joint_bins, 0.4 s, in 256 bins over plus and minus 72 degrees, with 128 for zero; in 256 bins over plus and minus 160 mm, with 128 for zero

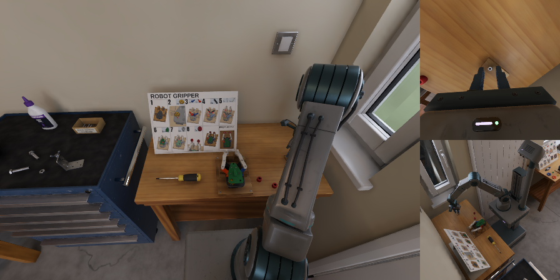R joints 22 37 -13 103 12 41 -87, 495 -271 39, 0 0 -100, 70 -71 0, 25. Torso joints 521. Base. Camera 3 146 683, 68 -3 -73, -5 -100 0

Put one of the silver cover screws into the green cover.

128 130 129 128 128 126 128 57 128 128 128 128
